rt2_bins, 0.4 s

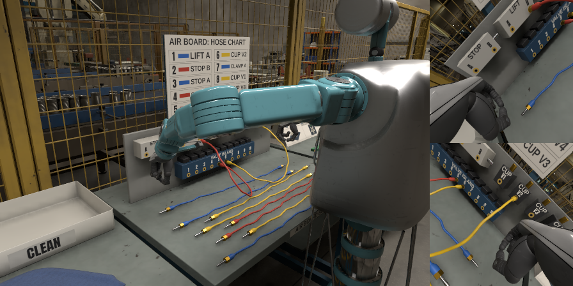R 455 -241 120, 0 0 -100, 99 12 0, 0, tips 17 38 106, 19 56 108, 6 43 74. L 486 429 120, 0 3 -100, -99 12 1, 0, tips 18 -38 106, 19 -56 108, 7 -43 74. Base. Camera -265 934 541, 68 -67 -30, -70 -71 0

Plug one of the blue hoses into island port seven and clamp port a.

0 127 134 75 129 128 109 230 128 121 129 127 135 128 128 128 128 128 122 76 122 127 148 230 128 135 129 127 122 127 128 128 128 128 128 128
